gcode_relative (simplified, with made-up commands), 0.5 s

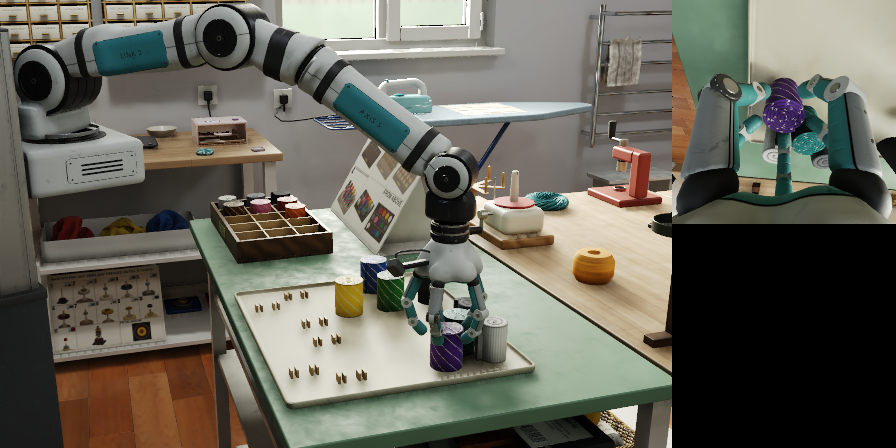R 453 -583 872, 0 0 -100, 89 46 0, 60, tips 0 -38 146, 36 -12 147, 22 30 146, -23 31 147, -36 -12 146. Base. Camera -382 -1441 1396, 56 78 -28, 81 -59 -1

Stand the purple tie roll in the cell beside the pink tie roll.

G91 G1 X0.2 Y-0.2 Z-0.7 A0.0 B0.0 C0.0 S34.1
M100 (thumb) 0.0 12.7 0.1
M100 (index) -12.7 3.8 0.1
M100 (middle) -7.6 -10.0 0.2
M100 (ring) 6.6 -8.5 0.1
M100 (little) 11.7 4.7 0.2
